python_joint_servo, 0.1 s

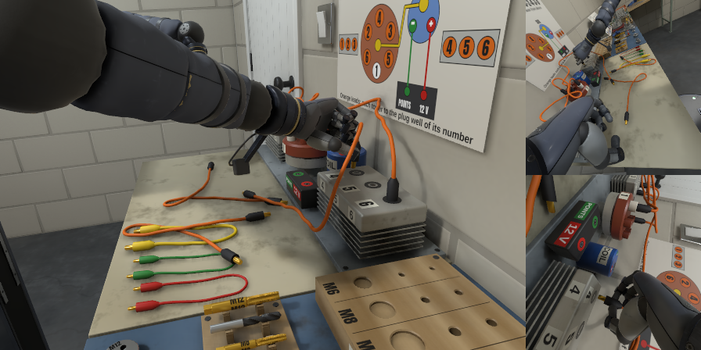R joints 66 50 -94 104 -9 -40 20, 645 -201 127, 81 -37 -46, 42 91 0, 2, tips 18 35 106, 18 58 108, 7 45 62, -10 43 56, -22 42 51. L joints 63 76 -77 117 109 -55 -38, 393 243 142, -17 -6 -98, -35 94 0, 15, tips 17 -26 107, 17 -68 108, 7 -43 74, -10 -40 66, -22 -39 60. Torso joints 785. Base. Camera 372 -721 321, 18 91 -37, 98 -21 -6
right.servo_j([1.151, 0.868, -1.646, 1.808, -0.157, -0.699, 0.347])
right.gripper.move(0.002)
right.move_thumb(0.018, 0.035, 0.106)
right.move_index(0.018, 0.058, 0.108)
right.move_middle(0.007, 0.045, 0.062)
right.move_ring(-0.010, 0.043, 0.056)
right.move_little(-0.022, 0.042, 0.051)
left.servo_j([1.101, 1.334, -1.352, 2.038, 1.898, -0.955, -0.658])
left.gripper.move(0.015)
left.move_thumb(0.017, -0.026, 0.107)
left.move_index(0.017, -0.068, 0.108)
left.move_middle(0.007, -0.043, 0.074)
left.move_ring(-0.010, -0.040, 0.066)
left.move_little(-0.022, -0.039, 0.060)
torso.move(0.785)
base.move(0.000, 0.000, 0.000)

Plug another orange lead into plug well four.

right.servo_j([1.152, 0.869, -1.646, 1.809, -0.156, -0.699, 0.346])
right.gripper.move(0.000)
right.move_thumb(0.020, 0.057, 0.093)
right.move_index(0.023, 0.036, 0.092)
right.move_middle(0.006, 0.045, 0.062)
right.move_ring(-0.011, 0.042, 0.056)
left.move_middle(0.007, -0.043, 0.073)
left.move_little(-0.021, -0.039, 0.060)
